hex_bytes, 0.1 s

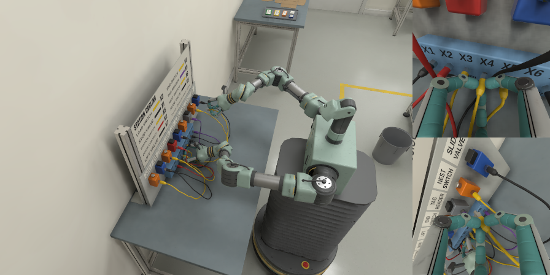R -13 1090 1183, -71 67 21, 64 74 -19, 10, tips 0 -9 132, 14 6 132, -14 6 133. L -165 1249 971, -92 37 10, -12 -52 84, 15, tips 0 16 133, 12 -7 133, -14 -8 133. Base. Camera 1299, -3 75 67, 100 3 0

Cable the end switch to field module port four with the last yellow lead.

800800800800800800FFF800800800800800800800800800800800800800800800FFF8007C07D97CE81C7C38568327C7800800800
